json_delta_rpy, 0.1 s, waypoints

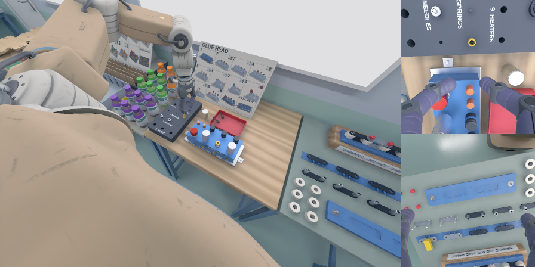R 452 -432 275, 0 0 -100, 0 100 0, 126, tips 0 -74 146, 0 74 147. L 371 426 99, 0 0 -100, 97 23 0, 28, tips 0 22 146, 0 -22 147. Base. Head 44 55. Camera 69 51 580, 41 40 -82, 70 -72 0

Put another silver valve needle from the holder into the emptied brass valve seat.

{"right": {"position": {"x": 0.0, "y": 0.1, "z": 0.0}, "rotation": {"roll": 0.0, "pitch": -0.1, "yaw": 0.0}}, "left": {"position": {"x": -15.9, "y": 17.3, "z": 0.6}, "rotation": {"roll": 0.1, "pitch": 0.2, "yaw": -0.9}, "thumb": {"thumb_x": 0.0, "thumb_y": 0.2, "thumb_z": 0.1}, "index": {"index_x": 0.0, "index_y": 0.1, "index_z": -0.7}}, "base": {"forward": 0.6, "left": 0.0, "turn_left": 0.0}, "head": {"pan": -0.4, "tilt": -0.2}}
